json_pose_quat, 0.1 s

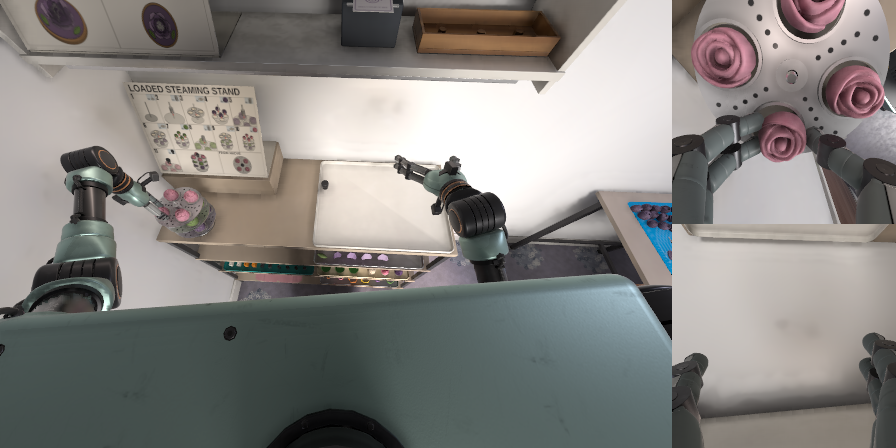R 500 -269 1199, 91 0 -42, 0 100 0, 126, tips 0 -75 146, 12 74 147, -12 74 147. L 512 548 1009, 0 0 -100, -70 -71 0, 33, tips 0 25 145, 12 -25 146, -12 -25 146. Base. Camera 115 -3 1658, 43 -3 -90, -7 -100 0
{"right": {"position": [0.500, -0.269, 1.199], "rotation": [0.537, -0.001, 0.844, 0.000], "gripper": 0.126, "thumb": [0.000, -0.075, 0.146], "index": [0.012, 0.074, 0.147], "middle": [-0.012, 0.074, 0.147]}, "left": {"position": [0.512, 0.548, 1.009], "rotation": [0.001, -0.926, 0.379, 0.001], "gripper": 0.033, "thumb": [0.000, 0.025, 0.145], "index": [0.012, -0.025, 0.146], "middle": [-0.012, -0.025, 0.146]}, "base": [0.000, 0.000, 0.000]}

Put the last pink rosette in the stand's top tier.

{"left": {"position": [0.510, 0.546, 1.008], "rotation": [0.001, -0.937, 0.350, 0.001], "gripper": 0.018, "thumb": [0.000, 0.016, 0.142], "index": [0.012, -0.018, 0.144], "middle": [-0.012, -0.017, 0.144]}}
